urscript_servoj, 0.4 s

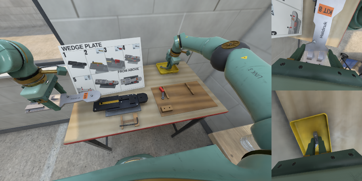R joints 98 26 -119 35 -89 75 -106, 678 -366 37, 17 -3 -98, -99 -2 -17, 12. L joints 103 63 -91 121 129 -111 5, 418 278 142, 0 0 -100, -100 -2 0, 74. Torso joints 311. Base. Head -10 52. Camera 151 -13 480, 61 -11 -79, -17 -98 0
servoj([1.7057, 0.4604, -2.0845, 0.6107, -1.5574, 1.3082, -1.8439]) # right
rq_move(228) # right
servoj([1.7949, 1.0954, -1.5965, 2.1049, 2.2600, -1.9441, 0.0878]) # left
rq_move(84) # left
set_torso([0.311])
set_base([0.000, 0.000, 0.0000])
set_head([-0.1735, 0.9068])

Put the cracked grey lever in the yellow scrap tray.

servoj([1.6916, 0.4554, -2.0802, 0.5958, -1.5545, 1.2998, -1.8485]) # right
rq_move(191) # right
servoj([1.7974, 1.0956, -1.5960, 2.1048, 2.2633, -1.9459, 0.0886]) # left
rq_move(107) # left
set_base([0.000, 0.000, 0.0002])
set_head([-0.1720, 0.9042])
